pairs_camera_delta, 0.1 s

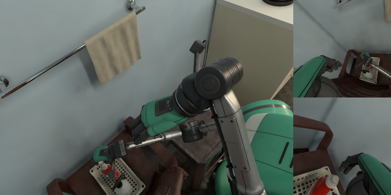R -214 330 981, 1 58 82, -99 -10 9, 53, tips 14 13 124, 24 80 125, 7 81 125, -10 40 66, -21 39 59. L 38 74 476, 16 57 81, 99 -6 -15, 96, tips 15 12 123, 21 -106 124, 4 -106 125, -13 -107 122, -28 -104 102. Camera 1611, -12 -57 -81

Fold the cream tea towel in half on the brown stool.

R: position x=+6 y=-30 z=-27 rotation rx=+0.0 ry=+0.0 rz=-0.1 grip=-1 thumb thumb_x=+0 thumb_y=+0 thumb_z=+0 index index_x=+0 index_y=+0 index_z=+0 middle middle_x=+0 middle_y=+0 middle_z=+0 ring ring_x=+0 ring_y=+0 ring_z=+0 little little_x=+1 little_y=-1 little_z=-1 | L: position x=+0 y=+0 z=+0
